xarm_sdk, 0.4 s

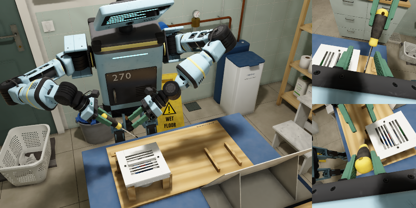R 398 -154 265, 4 67 -74, 100 -9 -3, 32. L 418 -52 250, 13 -86 -50, -99 -9 -10, 50. Base. Camera 1322 -148 988, -79 17 -59, 24 97 -3
right.set_servo_cartesian([397.7, -153.7, 264.6, -177.8, -42.0, 83.6])
right.set_gripper_position(250)
left.set_servo_cartesian([418.2, -52.0, 250.4, -169.0, -59.4, -94.0])
left.set_gripper_position(389)
base.move(0.0, 0.0, 0.0)

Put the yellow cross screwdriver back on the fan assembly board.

right.set_servo_cartesian([389.2, -152.7, 257.3, -179.6, -44.5, 86.4])
right.set_gripper_position(0)
left.set_servo_cartesian([383.1, -78.3, 267.8, -166.5, -59.8, -95.8])
left.set_gripper_position(358)
base.move(-0.1, 0.2, 0.0)
